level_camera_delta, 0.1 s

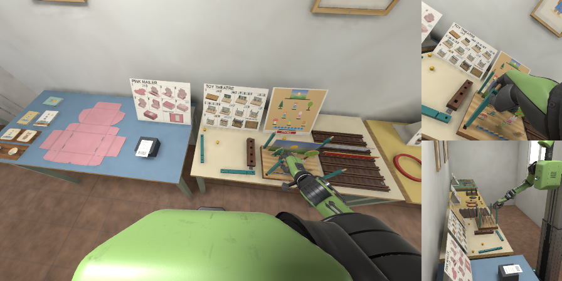R 338 640 233, -2 97 22, 18 -22 96, 15, tips 20 61 115, 22 82 126, 4 98 125, -9 33 67. Base. Camera 1672, 0 86 51, 100 0 0

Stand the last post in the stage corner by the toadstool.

R499506500501500500485t503515489i499486499m500501500r500500500 B500500500
